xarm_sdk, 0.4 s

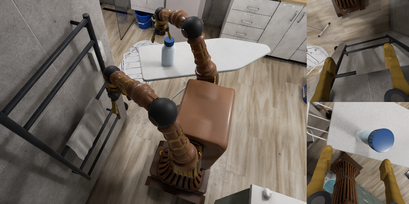R 386 -485 1188, 3 -24 -97, -86 -51 9, 100. L 427 63 1213, 0 0 -100, 0 100 0, 100. Camera 103 487 2017, 18 -50 -85, -94 -33 0
right.set_servo_cartesian([386.5, -484.8, 1187.9, 174.5, -12.8, -58.1])
right.set_gripper_position(850)
left.set_servo_cartesian([426.7, 62.6, 1212.8, 179.8, -0.1, 180.0])
left.set_gripper_position(850)

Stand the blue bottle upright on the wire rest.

right.set_servo_cartesian([372.8, -507.4, 1184.9, 175.7, -17.0, -77.1])
left.set_servo_cartesian([426.8, 62.6, 1212.8, 179.9, 0.0, 180.0])
